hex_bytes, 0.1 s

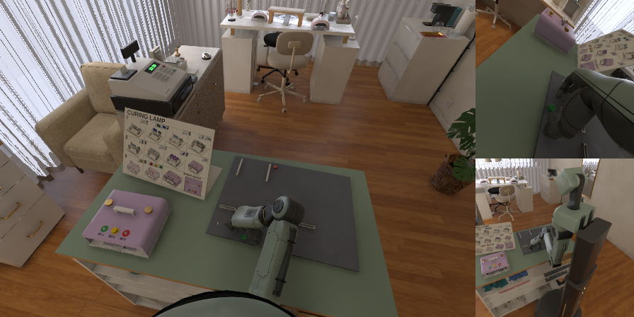R 22 793 380, 0 100 0, -89 0 45, 23, tips 22 27 128, 22 86 130, 8 52 90, -13 48 80. Base. Camera 816, 0 72 70, 100 0 0

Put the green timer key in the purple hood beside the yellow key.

800800821800800800CCA800800800800800800800800800800800800800800800
